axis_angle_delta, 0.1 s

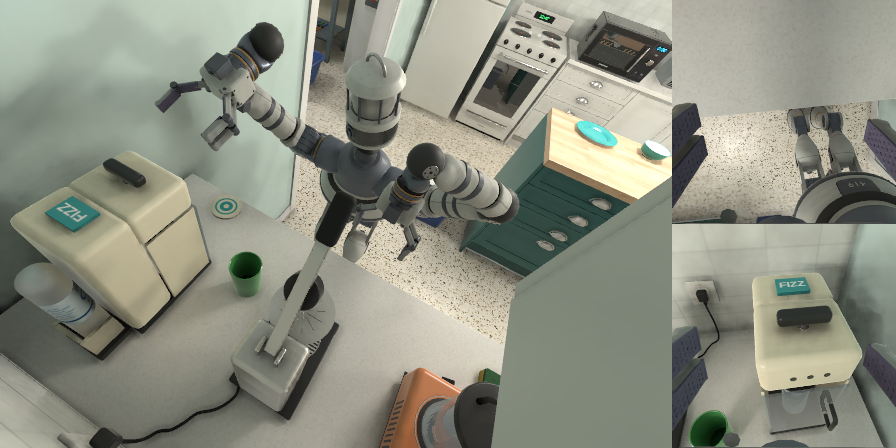R 494 -236 413, 91 -13 -40, -14 -99 0, 120. L 351 163 213, 14 -4 -99, -9 -100 3, 120. Camera 813 171 782, -61 -16 -78, -46 87 18

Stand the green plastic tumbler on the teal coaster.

right position: 0.0 0.0 0.0
left position: 1.0 -4.1 -0.7; rotation: -0.30 -0.78 -0.55 7.3; gripper: 11.6
